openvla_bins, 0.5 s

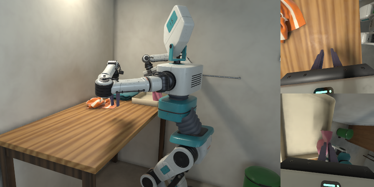R 143 -52 1785, 37 93 5, 85 -32 -42, 9. L -165 69 1389, 1 94 35, 93 12 -36, 30. Base. Camera 1290, 4 -97 -23

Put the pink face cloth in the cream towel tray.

123 137 131 128 128 128 9 128 128 128 128 128 128 60 128 128 128
